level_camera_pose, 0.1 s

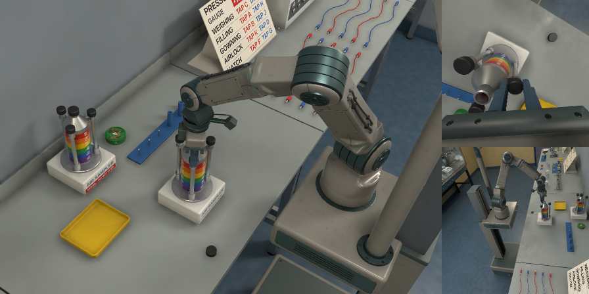R 10 1011 953, 0 100 0, 0 0 -100, 25. Base. Camera 1249, 6 71 70, 100 -8 0
R502753488500600500500500400025 B500500500

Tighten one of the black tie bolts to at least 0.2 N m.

R503753489500600500470500405021
